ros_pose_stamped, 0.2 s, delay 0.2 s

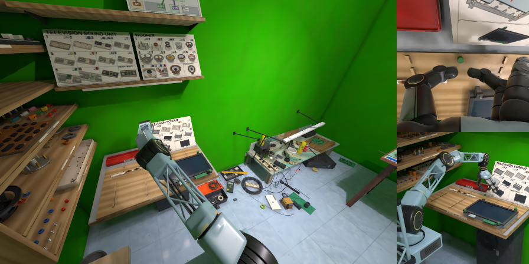R 966 155 70, -1 -9 -100, 0 -100 9, 18, tips 0 -22 158, 30 118 162, 0 20 160, -30 125 157. Base. Camera 23 167 840, 77 -34 -54, -40 -91 0
pose: {position: {x: 0.9663, y: 0.1553, z: 0.0702}, orientation: {x: 0.999, y: -0.002, z: -0.004, w: 0.046}}
gripper: {position: 0.0183}
thumb: {thumb_x: 0.0000, thumb_y: -0.0221, thumb_z: 0.1578}
index: {index_x: 0.0303, index_y: 0.1184, index_z: 0.1624}
middle: {middle_x: 0.0000, middle_y: 0.0195, middle_z: 0.1602}
ring: {ring_x: -0.0303, ring_y: 0.1247, ring_z: 0.1567}
base: {forward: 0.0000, left: 0.0000, turn_left: 0.000}

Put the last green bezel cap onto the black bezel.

pose: {position: {x: 0.9696, y: 0.1559, z: 0.0647}, orientation: {x: 0.999, y: -0.003, z: 0.000, w: 0.043}}
gripper: {position: 0.0179}
thumb: {thumb_x: 0.0000, thumb_y: -0.0218, thumb_z: 0.1577}
index: {index_x: 0.0303, index_y: 0.1243, index_z: 0.1565}
middle: {middle_x: 0.0000, middle_y: 0.0197, middle_z: 0.1601}
ring: {ring_x: -0.0303, ring_y: 0.1249, ring_z: 0.1565}
